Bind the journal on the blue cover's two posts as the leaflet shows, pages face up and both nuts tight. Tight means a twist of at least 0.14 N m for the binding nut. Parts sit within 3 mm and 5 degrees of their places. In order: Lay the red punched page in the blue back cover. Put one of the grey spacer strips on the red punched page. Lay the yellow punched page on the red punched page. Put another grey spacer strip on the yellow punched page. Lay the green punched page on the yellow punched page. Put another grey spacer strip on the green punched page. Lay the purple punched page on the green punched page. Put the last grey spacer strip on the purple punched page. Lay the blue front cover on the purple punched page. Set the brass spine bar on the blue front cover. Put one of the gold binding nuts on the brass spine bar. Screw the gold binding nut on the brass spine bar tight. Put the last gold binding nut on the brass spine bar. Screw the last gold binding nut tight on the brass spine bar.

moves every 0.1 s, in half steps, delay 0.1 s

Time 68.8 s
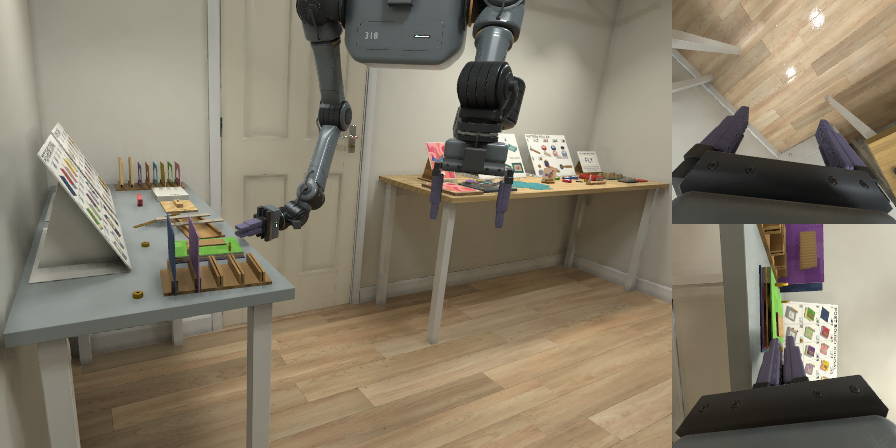C515 R438589543436509424505401484008e499508628 L558544428500600500595500470094e582505513

R486486514526484497500
R479486511530482496500e444466570
R477488511532480496500
R475488513532480496500
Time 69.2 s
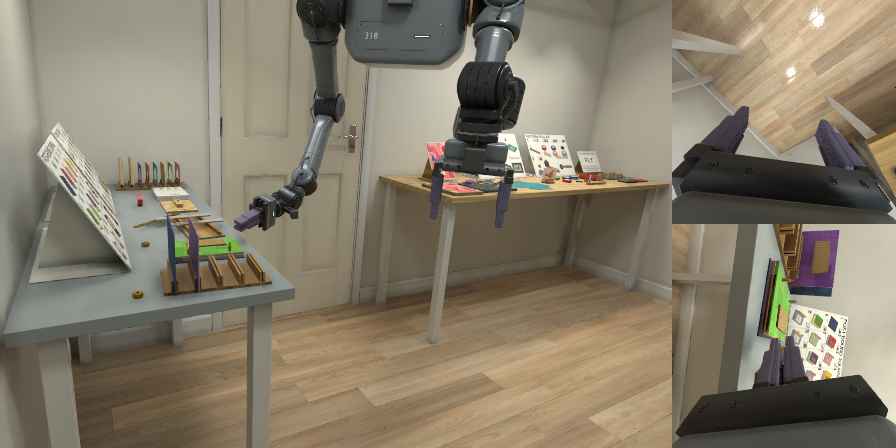C515 R435586547446527420506407465020e488500642 L557544428500600500595500470094e582506513

R476488515532482496500
R474490515530482496500
R470492516530480496500
R468492516532480496500
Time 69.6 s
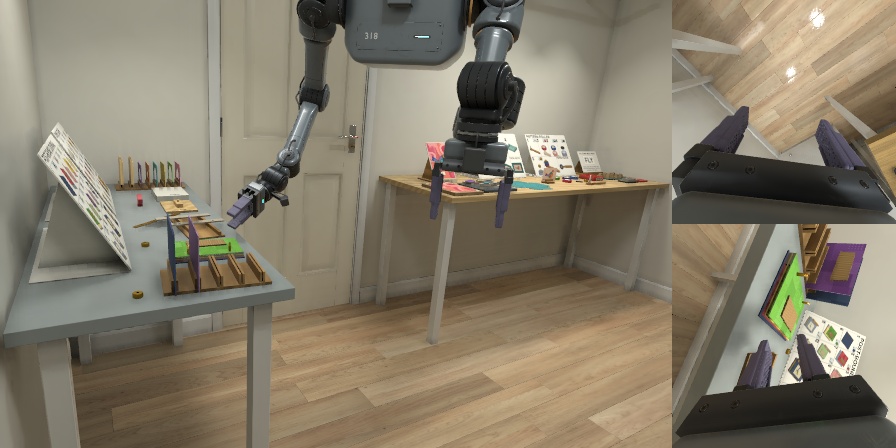C515 R429584550459547422510417445037e474492651 L557544428500600500595500470094e582506513

R470492518532482496500
R472494518532482496500
R470496518530482496500
R466496518530482496500
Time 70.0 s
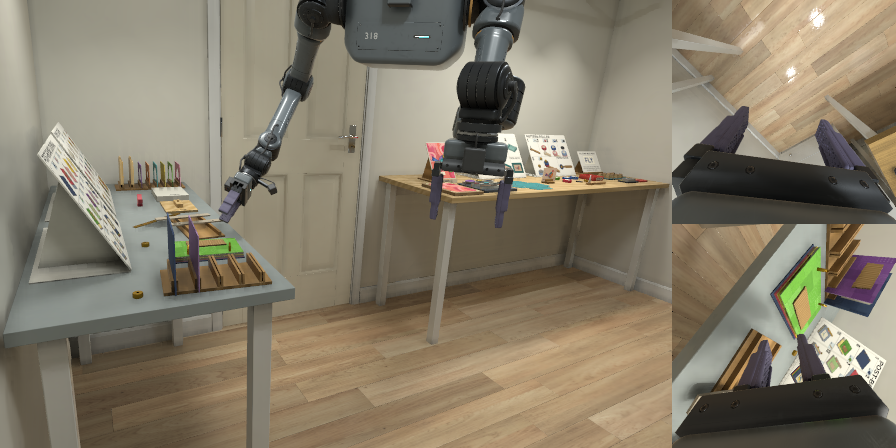C515 R422582554471566431516432428037e459483655 L557544428500600500595500470094e582506513

R466494518532482496500
R468494520532480496500
R470496520532480496500
R469498522532482496500e424462473
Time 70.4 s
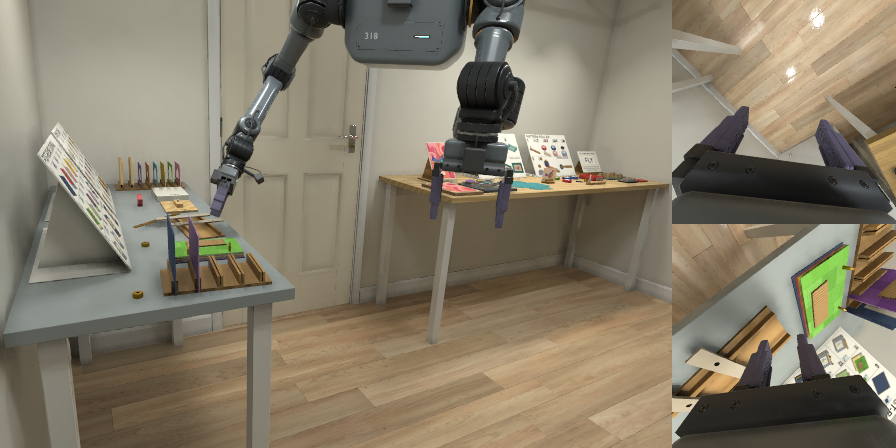C515 R415581559482582445526450417037e443475652 L557544428500600500595500470094e582506513

R469498522532482496500e425462467
R469500522532482496500e430468460
R472500522532482496500
R472500520532482496500
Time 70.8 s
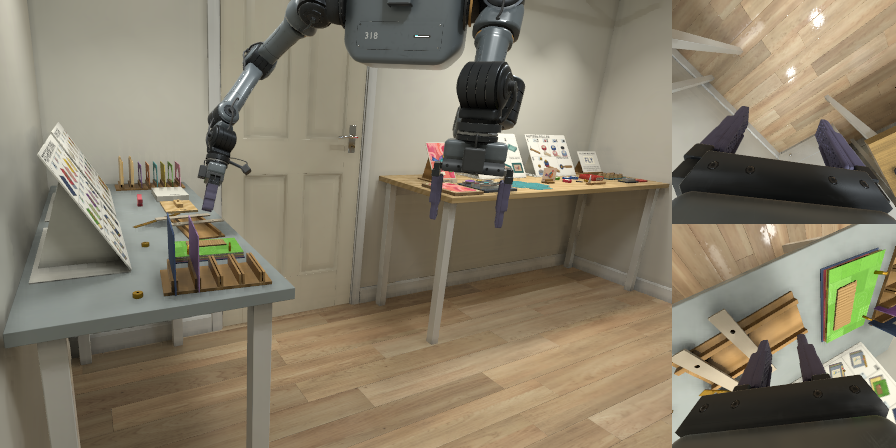C515 R409581564491593464537470412037e427468645 L557544428500600500595500469094e582505513

R472504520531482494500
R474506517531482494500
R476504517530482496500
R480506515526484497500
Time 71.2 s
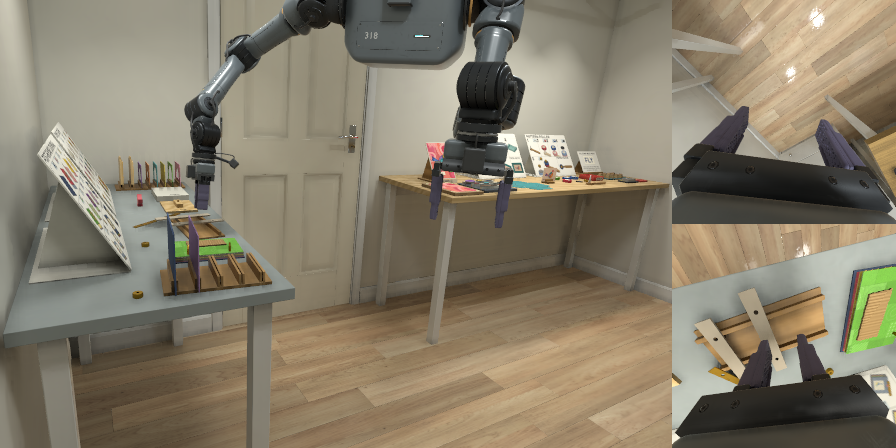C515 R403581568498599486548489413037e417466633 L557544428500600500595500470094e582505513

R483510512520488497500
R489510507514492498500
R497508504
R502506502
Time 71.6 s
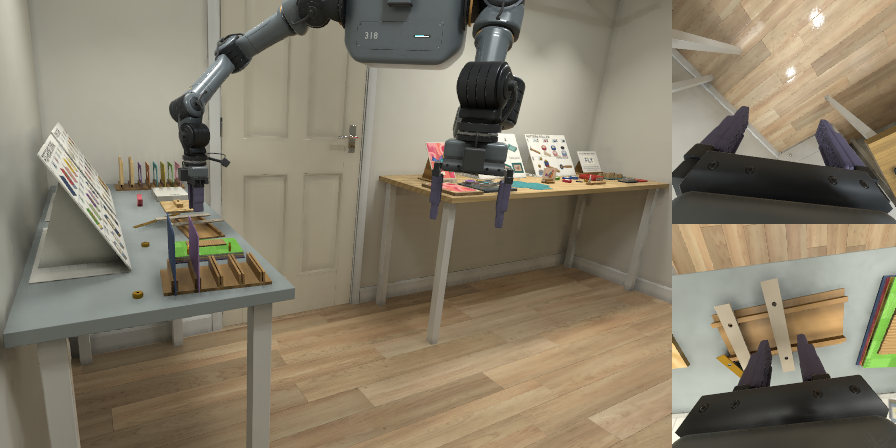C515 R399583570500600499555499417037e414468627 L557544428500600500595500470094e582505513

hold
hold
hold
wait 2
R498506500
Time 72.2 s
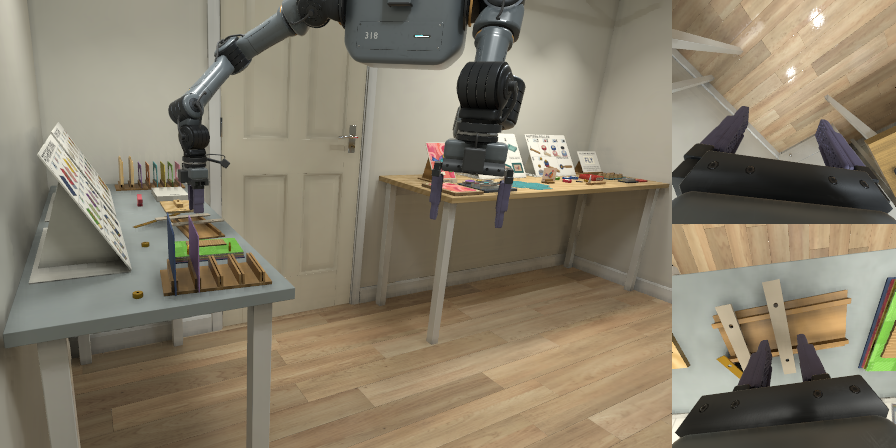C515 R400584571500600500555499417037e415468627 L557544428500600500595500470094e582505513

R498514500
R500524500
R500534500
R498534500
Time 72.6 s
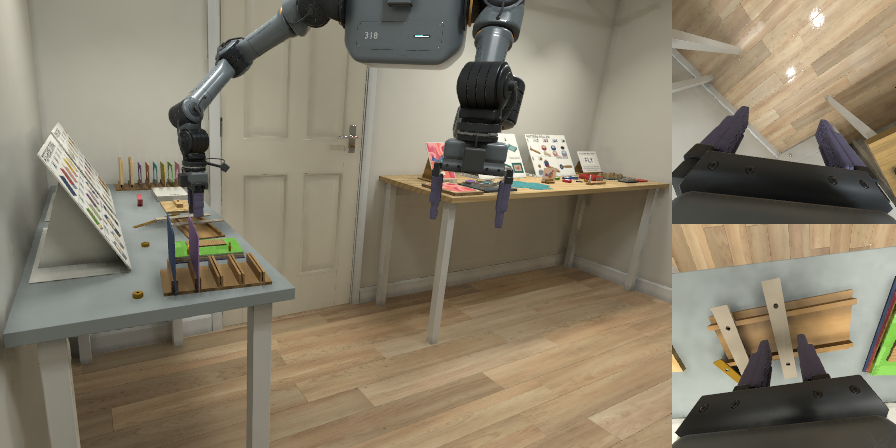C515 R399589571501600500555499416037e416472626 L557544428500600500595500470094e582505513

R498526500
R498516500
R498508500
hold
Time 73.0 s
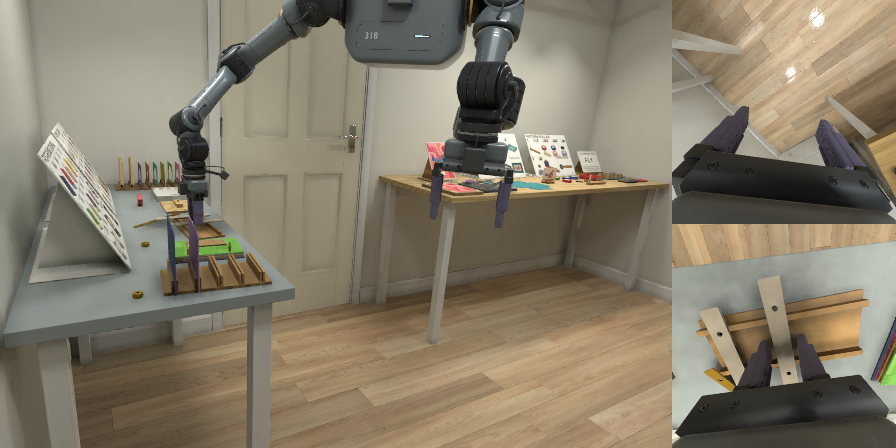C515 R399593571500600500555499417037e418475625 L557544428500600500595500470094e582505513

hold
R500500500500500500463
R500500500
hold
hold
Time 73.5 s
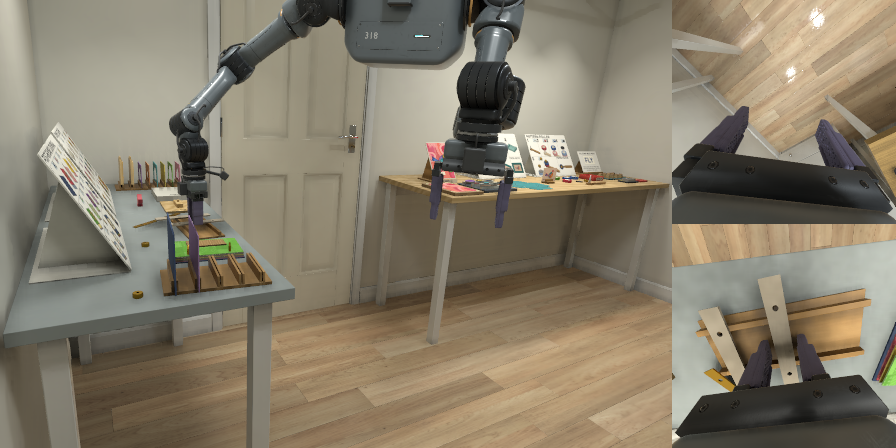C515 R399593571500600500555499417024e418475625 L557544428500600500595500470094e582505513

hold
hold
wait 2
R500492500
R501484496
